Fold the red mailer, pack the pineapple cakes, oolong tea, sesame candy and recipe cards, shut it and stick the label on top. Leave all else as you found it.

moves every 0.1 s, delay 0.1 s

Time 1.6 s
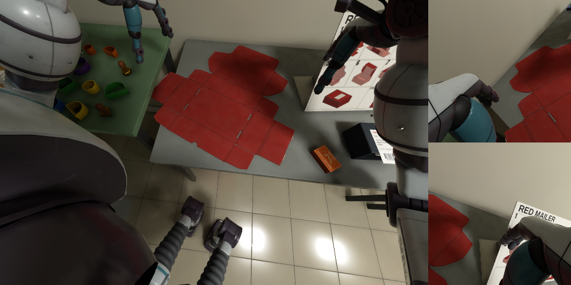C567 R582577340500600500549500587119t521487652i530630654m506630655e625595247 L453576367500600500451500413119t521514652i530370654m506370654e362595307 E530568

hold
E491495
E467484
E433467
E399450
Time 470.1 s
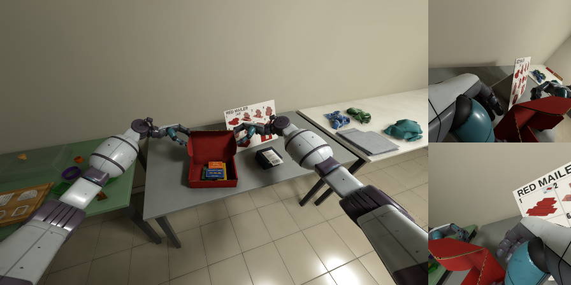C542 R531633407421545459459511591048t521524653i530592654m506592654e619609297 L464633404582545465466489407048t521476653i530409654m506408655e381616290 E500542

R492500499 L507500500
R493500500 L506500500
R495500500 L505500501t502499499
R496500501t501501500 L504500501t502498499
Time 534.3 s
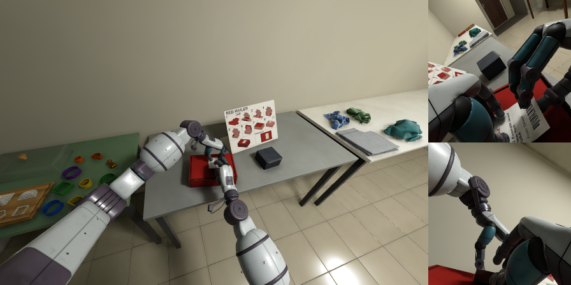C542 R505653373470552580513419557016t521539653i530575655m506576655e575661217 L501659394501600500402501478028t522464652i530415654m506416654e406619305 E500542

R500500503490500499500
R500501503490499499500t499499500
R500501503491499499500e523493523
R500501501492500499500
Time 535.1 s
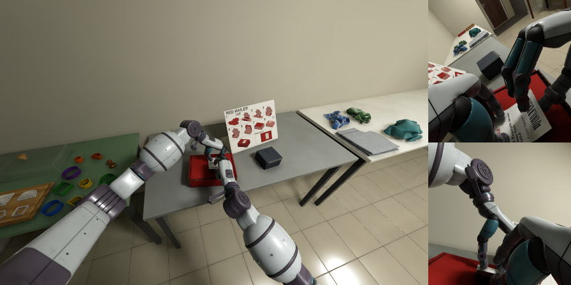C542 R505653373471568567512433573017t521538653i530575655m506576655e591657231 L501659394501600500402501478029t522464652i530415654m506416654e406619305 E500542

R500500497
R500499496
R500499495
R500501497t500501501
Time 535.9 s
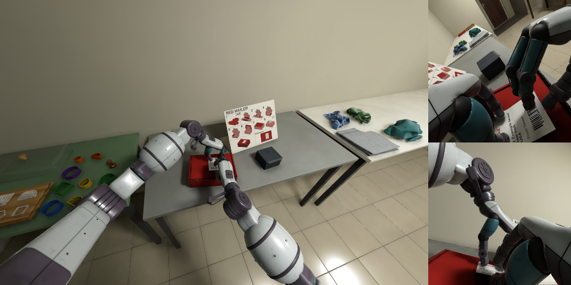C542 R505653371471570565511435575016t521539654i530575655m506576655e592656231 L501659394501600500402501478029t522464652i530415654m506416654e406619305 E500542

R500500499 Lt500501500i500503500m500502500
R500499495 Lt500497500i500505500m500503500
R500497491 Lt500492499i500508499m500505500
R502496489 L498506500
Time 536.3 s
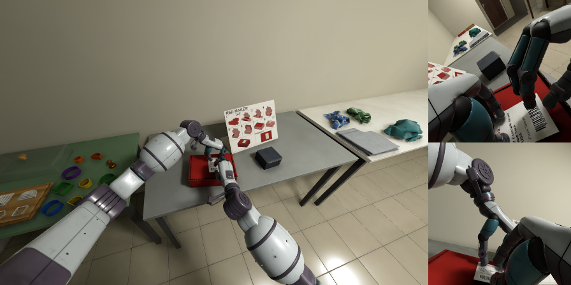C542 R505653369471570565511435575016t521540653i530575655m506576655e593656229 L501658394501600500402501478027t522464652i530417654m506418654e406619305 E500542

R504495487 L499505500t500495499i500504499m500501500
R506494485e507498485 L501502501t500498500m500502500
R508491483 L501499501t500502501i500497501m500498501
R511491481 L501496500t500503501i500496501
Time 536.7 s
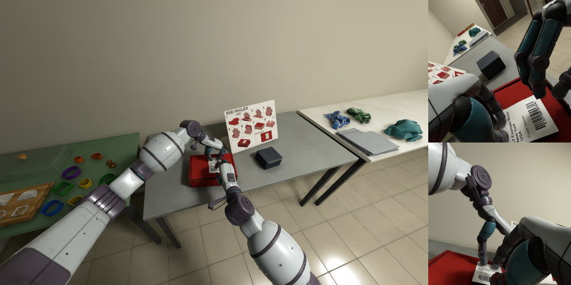C542 R507650363471570565511435575016t521540653i530575655m506576655e596655224 L501659394500600500402500478018t522460652i530423653m506421654e406619305 E500542

R513490481500499500500 L500493499t500504501
R515492482 L500491498t499506501i500497501m500498500
R516494484500498500500 L500492496i500497501m500498500
R495504506500500500500 L500504501
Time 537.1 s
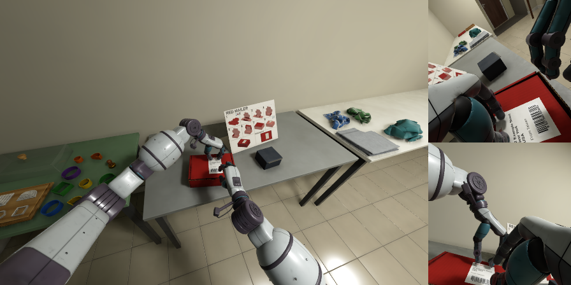C542 R512646356470570565511435575016t521540653i530575655m506576655e605651219 L501655393501600500402501478027t521465653i530418655m506418654e405618305 E500542

Li500499500
hold
L499500501
hold
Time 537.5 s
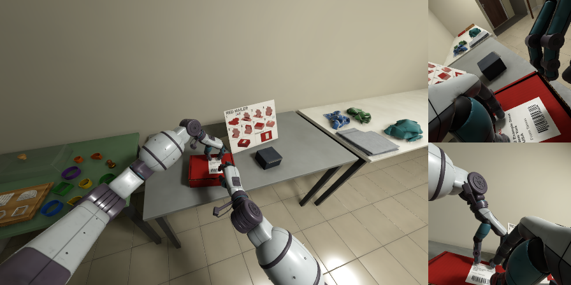C542 R510647358471570565511435575016t521540653i530575655m506576655e602653221 L501657393501600500402501478030t521467654i530417655m506417655e406619305 E500542

R503500496 L501499498
R507498493e507497492 L500498500
R511496490500499500500 L499497501
R513496489 L500497500
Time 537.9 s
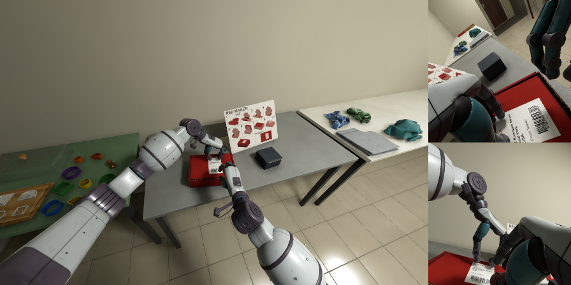C542 R512646356470570565511435575016t521540653i530575655m506576655e604652219 L501656394501600500402501478030t521467654i530417655m506417655e406618305 E500542

R514496489500499500500e516492490 L501497497
R513496489500498500500 L501497493
R512496489 L501498490
R513497489500499500500 L501500489500499501500
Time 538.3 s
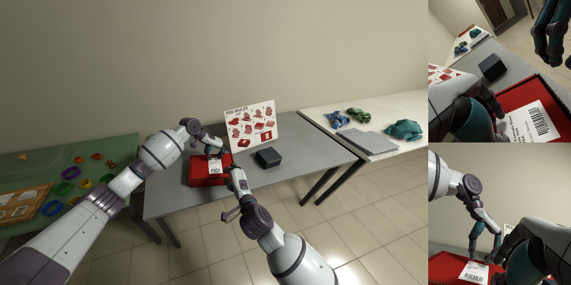C542 R516645352469570565509435575016t521540653i530575655m506576655e610649216 L501655392501600500402501478030t521467654i530417655m506417655e405618305 E500542

R513498488500499500500e515490486 L501502487500499502500
R513496488 L500502487500499502500
R513496487500498500500 L501502487500499502500
R513496488 L502502487499499502500
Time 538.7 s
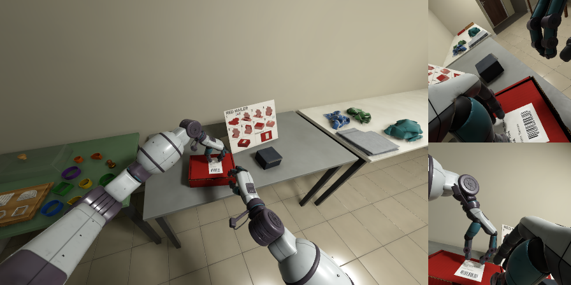C542 R522643347468570564508434575016t521540653i530575655m506576655e619643210 L501655387498600501403499477030t521467654i530417655m506417655e402620302 E500542

R513497489 L502503490
R512496490500499500500e513489488 L501504495500500501500
R512496490 L500506498
R512496489500498500500 L500506499
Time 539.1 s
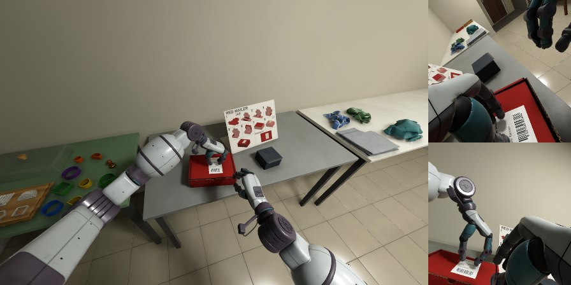C542 R527641343467570564507434575016t521540653i530575655m506576655e623639207 L502656384496600500403497476030t521467654i530417655m506417655e402621301 E500542

R510498491
R506498496 L500502500
hold
hold
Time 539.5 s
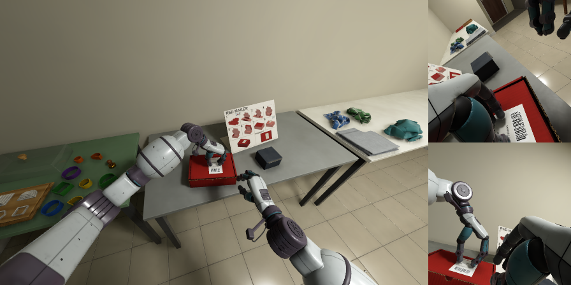C542 R531640339466570563505434575016t521540653i530575655m506576655e628635204 L502657384496600500403497476030t521467654i530417655m506417655e402621301 E500542

hold
L500502500
L500505500
L500507500
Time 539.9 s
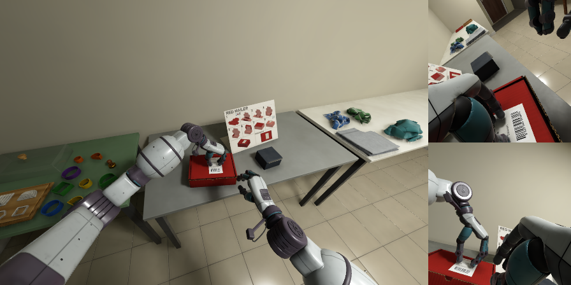C542 R531640339466570563505434575016t521540653i530575655m506576655e629635203 L502658384496600500403497476030t521467654i530417655m506417655e402621301 E500542

L500508500
L499509499
hold
L499509500
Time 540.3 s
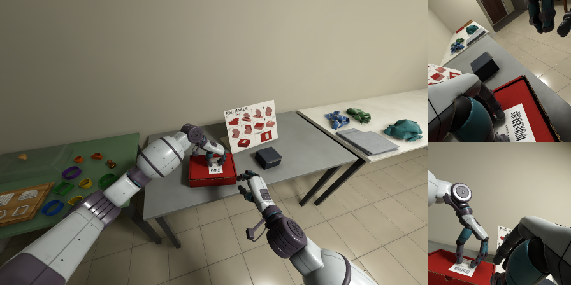C542 R531640340466570563505434575016t521540653i530575655m506576655e629635204 L502659384497600501403498476029t521467654i529418654m506417654e402622301 E500542

L499509500i501498501
Lm500499501
Li501497501m499498501
Li501496501
hold
Lm500497501
Li500496501
hold
L499508499i500495502
hold
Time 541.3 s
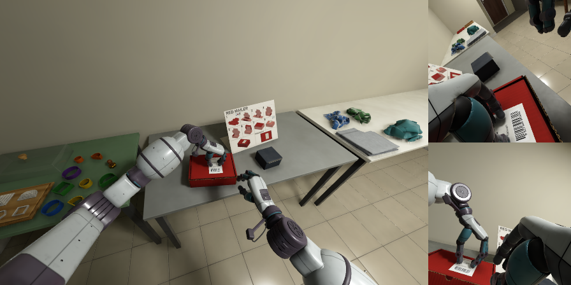C542 R531640339466570563505434575016t521540653i530575655m506576655e629635204 L502659384498600501403498476030t521467654i530418655m506416655e402622300 E500542

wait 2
L499509500499500501500
L499508500499500500500i501495501
L498508499500500499500i501494501
L498508499500500498500
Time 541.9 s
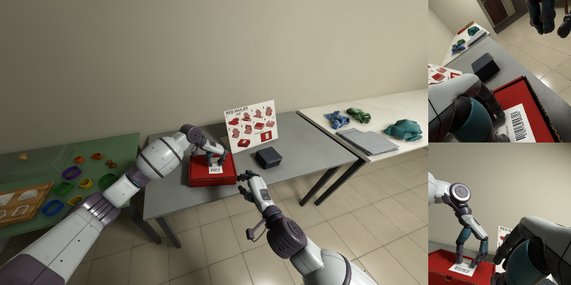C542 R531640339466570563505434575016t521540653i530575655m506576655e629635204 L502659384499600500403499476030t521467654i530418655m506416654e402622300 E500542

L498507499500500498500
L499507500500500498500t501501500
L499508500500500498500
Li499502499m500501500
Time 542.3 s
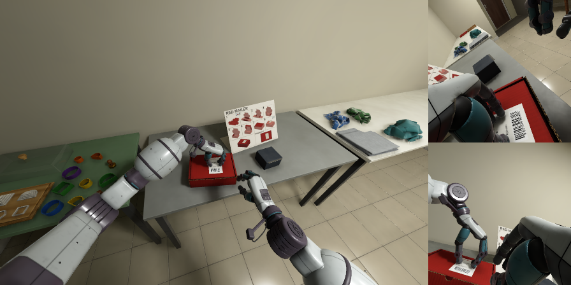C542 R531640339466570563505434575016t521540653i530575655m506576655e629635204 L501659384502600501403502476033t521467653i531412656m506415655e401623299 E500542

Lt501501500i499504499
L500507500t501502500
Lm500501500
L500508500i500501500m500501499
Lt502502501
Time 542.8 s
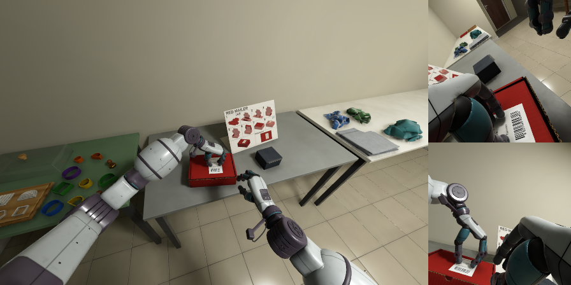C542 R531640339466570563505434575016t521540653i530575655m506576655e629635204 L501659384503600501403503476031t521467652i530416655m506417654e401623299 E500542

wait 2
L499503499
L499498499t501502502
L499492499
L499488499t501501501
L500490496t500499500
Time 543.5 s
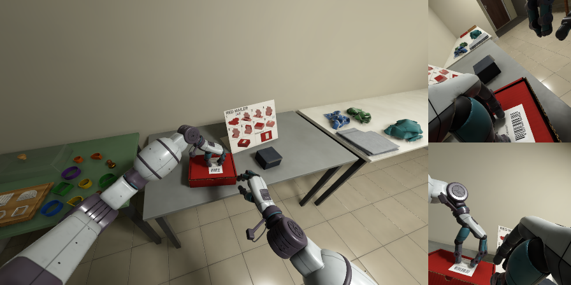C542 R531640339466570563505434575016t521540653i530575655m506576655e629635203 L501656383503600501403503476032t522469654i530416655m506417654e400622298 E500542

L501495493t499498499
L501499490
L501501489
L501504488499500499500
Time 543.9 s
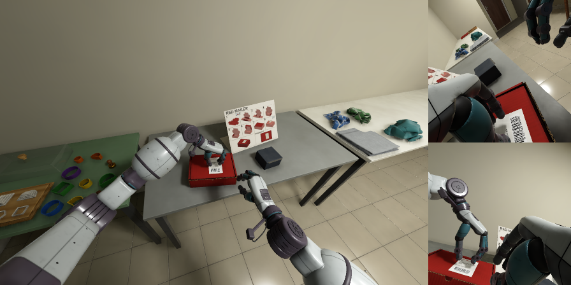C542 R531640339466570563505434575016t521540653i530575655m506576655e629635204 L501654381503600501403503476031t522467654i530416655m506417654e399622298 E500542

L501504487
L500504488
L501504489
L501505493
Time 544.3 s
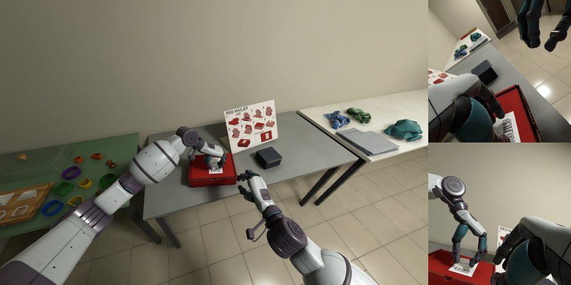C542 R531640339466570563505434575016t521540653i530575655m506576655e629635204 L502655376504600500403504476030t521467654i530416655m506417654e397624295 E500542

L501506497
L500505500
L500505500
hold
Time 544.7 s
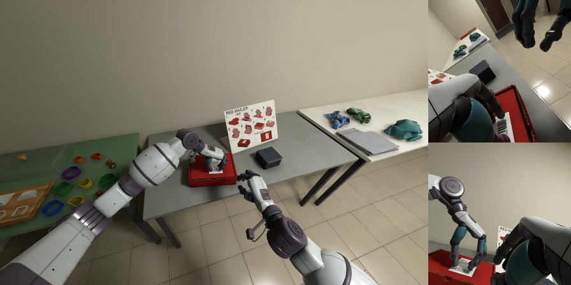C542 R531640339466570563505434575016t521540653i530575655m506576655e629635204 L502657374504600500403504476030t521467654i530416655m506417654e397625293 E500542

L500502499
hold
hold
hold
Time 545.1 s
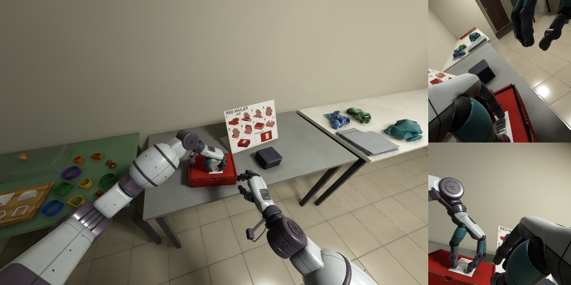C542 R531640339466570563505434575016t521540653i530575655m506576655e629635204 L502658374504600500403504476030t521467654i530416655m506417654e397625293 E500542

L500503500
L500506500
L501508500
L501509500
hold
